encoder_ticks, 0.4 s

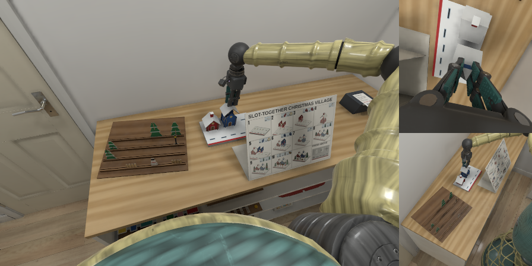R joints 111 66 58 101 96 76 -48, 715 -461 167, -1 0 -100, 99 -16 -1, 18. Torso joints 745. Base. Head -24 49. Camera 123 -33 741, 61 -26 -75, -40 -92 0
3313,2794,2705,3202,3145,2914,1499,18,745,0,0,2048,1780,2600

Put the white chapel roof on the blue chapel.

3303,2791,2699,3201,3137,2900,1489,8,745,0,0,2048,1781,2600
